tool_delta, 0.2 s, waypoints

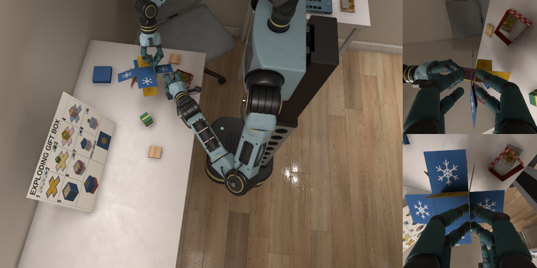R -179 1072 751, 2 91 -42, 98 6 19, 0, tips 19 -6 129, 19 5 130, -19 7 130, -19 -4 130. L -106 1065 660, -40 39 83, 2 91 -42, 22, tips 18 19 131, 19 -19 131, -19 -18 131, -19 19 131. Base. Camera 2118, 2 93 37, 100 -2 0

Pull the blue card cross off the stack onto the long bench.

R501500499500500502500t500519489i500470479m500472481r501528480 L504501526501501498489t500494498i500509497m500509497r500491497 B500500500
